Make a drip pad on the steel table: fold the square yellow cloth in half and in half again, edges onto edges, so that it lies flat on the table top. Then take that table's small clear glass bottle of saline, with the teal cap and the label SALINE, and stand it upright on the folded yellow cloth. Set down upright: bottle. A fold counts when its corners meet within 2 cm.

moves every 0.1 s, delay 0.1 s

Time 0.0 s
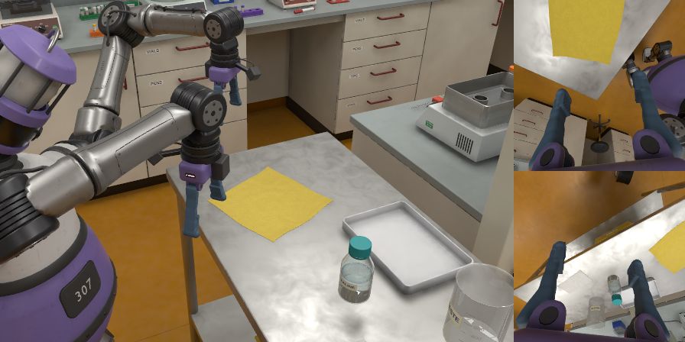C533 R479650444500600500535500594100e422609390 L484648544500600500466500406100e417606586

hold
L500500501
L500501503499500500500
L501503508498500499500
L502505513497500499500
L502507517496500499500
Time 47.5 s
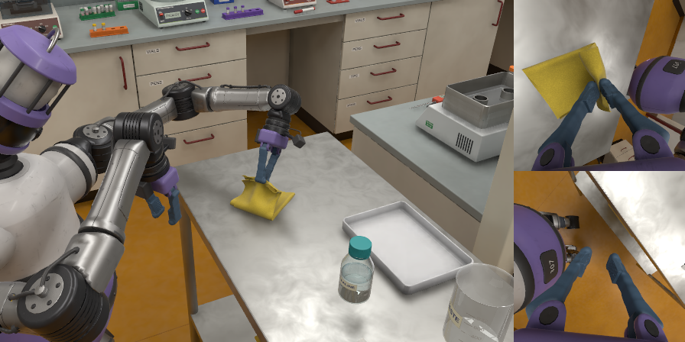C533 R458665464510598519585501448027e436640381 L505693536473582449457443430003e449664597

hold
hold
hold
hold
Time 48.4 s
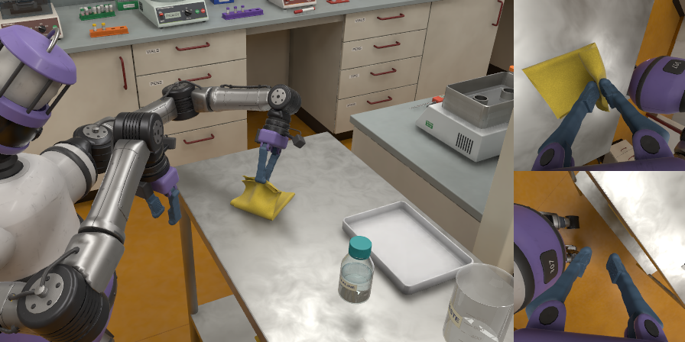C533 R458665464510598519585501448027e436640381 L505693536473582449457443430003e449664597

hold
hold
hold
hold
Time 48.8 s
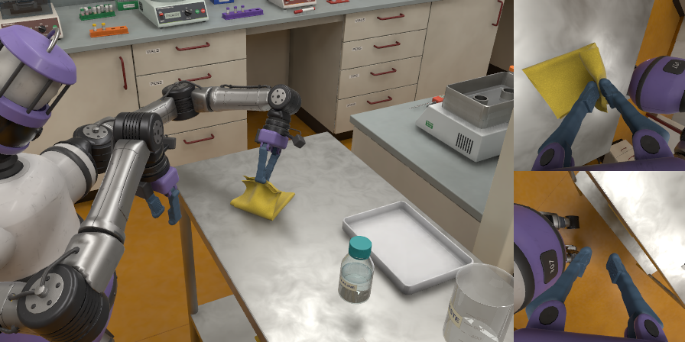C533 R458665464510598519585501448027e436640381 L505693536473582449457443430003e449664597

hold
hold
L505508510492500505500
L510516519485500510500
L511518520486500509500
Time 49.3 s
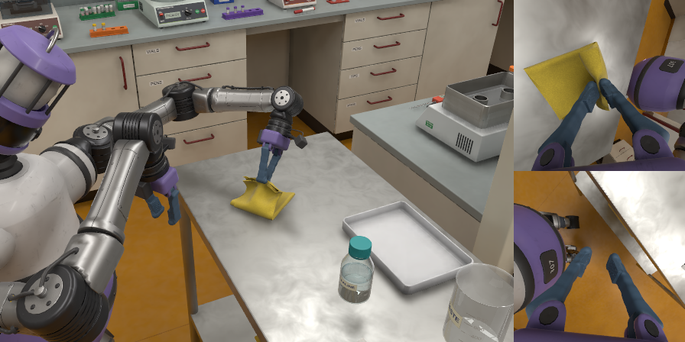C533 R457665464510598519585501448027e436640381 L506695539469576443460435435003e449664597

L509516516491500506500
L508514513495500504500
L508514513498500502510
L506511510499500501507
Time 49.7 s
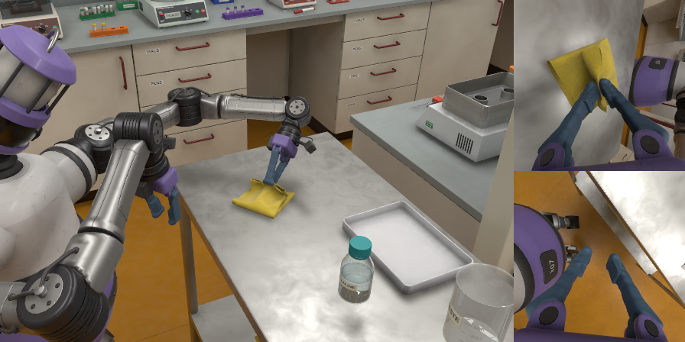C533 R457665464510598519585501448027e436640381 L511702546463565434466424445003e452668595

L504506507499500500520
L503501505
L504500505501500500514
L506500509504500498500
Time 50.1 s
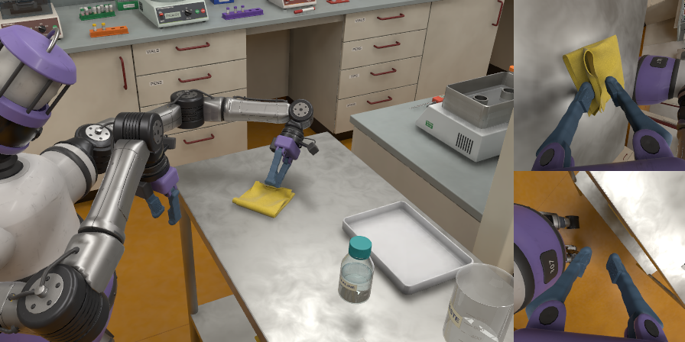C533 R457665464510598519585501448027e436640381 L512704550462564433466423445024e453669593

L508500513508500495500e501493500
L508495514510500493500
L507490512511500493506
L500484504515500491500
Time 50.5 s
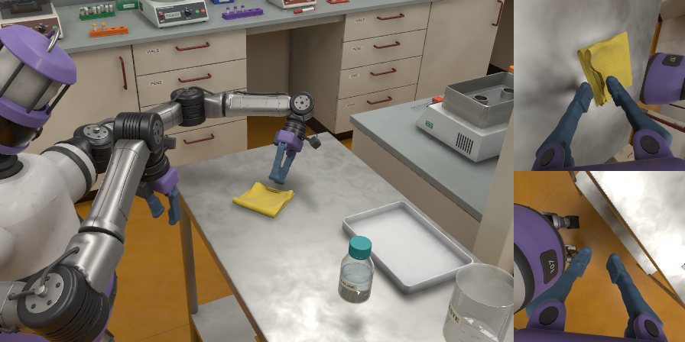C533 R458665464510598519585501448027e436640381 L516703555468574441461433437028e454667593

L493479496518500489509
L488479492519500488500
L487482491518500489500
L491489494512500492500
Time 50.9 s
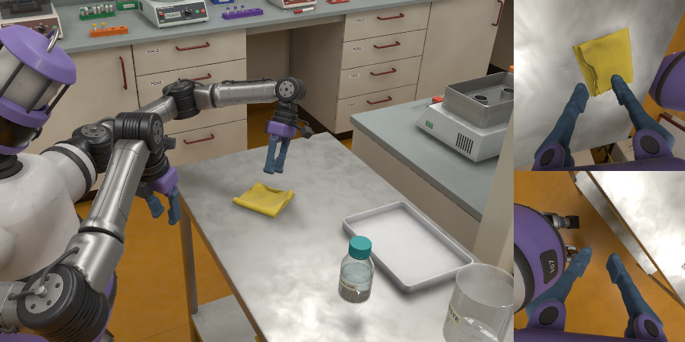C533 R457665464510598519585501448027e436640381 L512695553481591464452460422039e449663596

L496496498505500497500
L499499499501500500500
hold
hold
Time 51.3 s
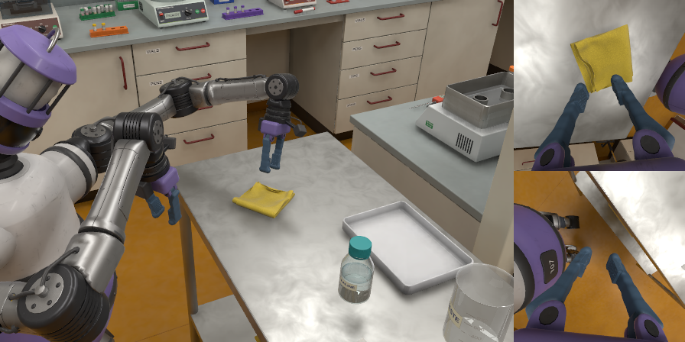C533 R458665464510598519585501448027e436640381 L511693552486595472451469419039e447662598

hold
L487508491500500500510
L476516482500500499516
L474519482
L479518486500500500500
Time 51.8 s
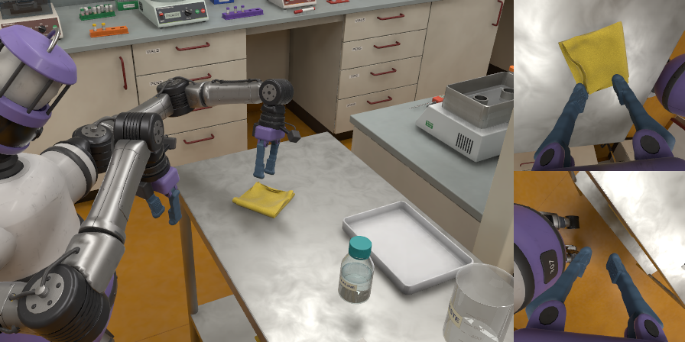C533 R458665464510598519585501448027e436640381 L505696548487595472450469419051e444662600

L488517491
L496515497
L500512501
L501510503
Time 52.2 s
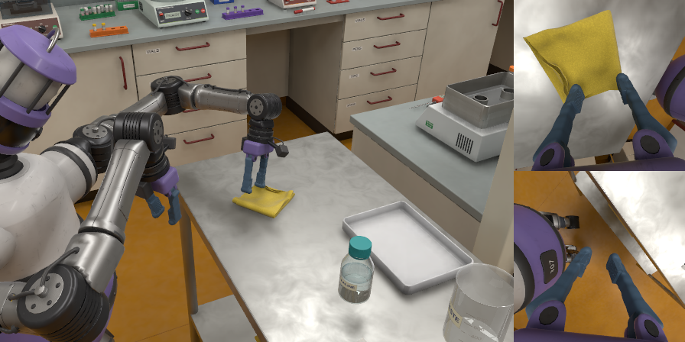C533 R458665464510598519585501448027e436640381 L500703544487595472450469419055e440662602

L502506505
L502501506
L502498506
L503496505
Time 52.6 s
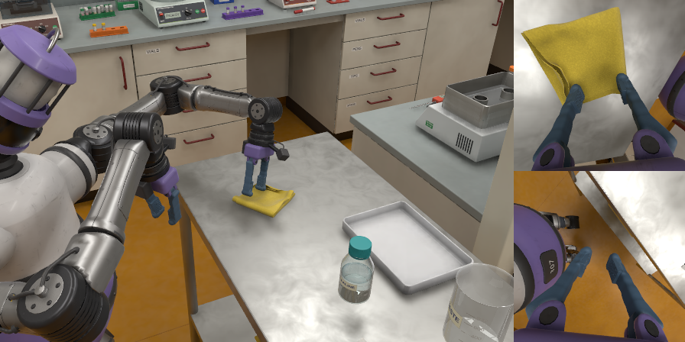C533 R457665464510598519585501448027e436640381 L500706546487595472450469419055e439662602

L503489503
L503480501500500500506
L506473501
L509471501
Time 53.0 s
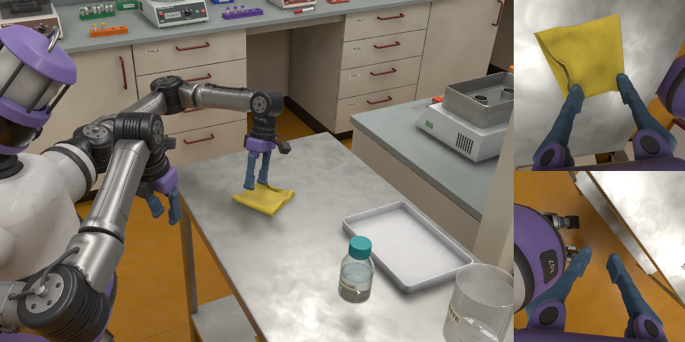C533 R458665464510598519585501448027e436640381 L502701547487595472450469419055e440662602

L507480501
L503491501
hold
hold
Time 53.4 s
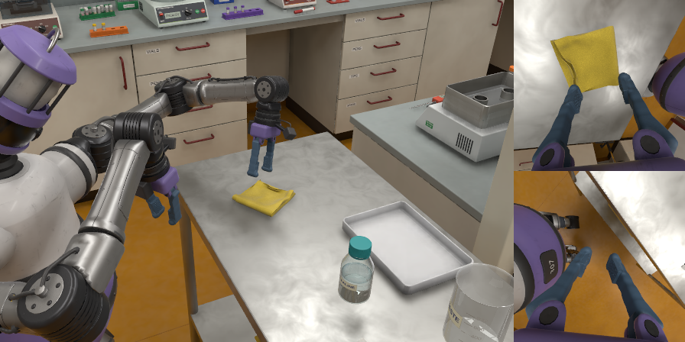C533 R458665464510598519585501448027e436640381 L504692548487595472450469419061e444662600

hold
L511509500508502495482
L523518501515504490465
L527521500516505489500
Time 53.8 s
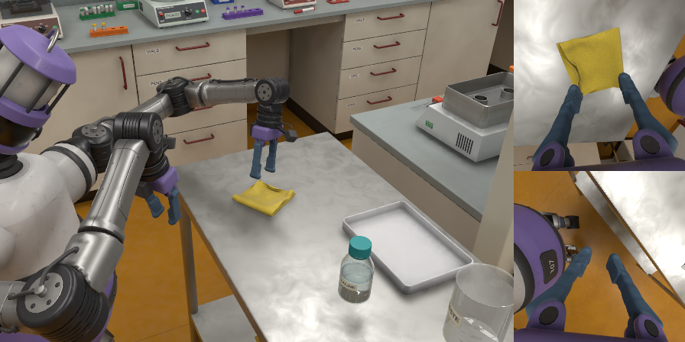C533 R457665464510598519585501448027e436640381 L507695548491597479447478418060e445662599

L524518501515504490469
L515511501510503493500
L506505500505502496500
hold
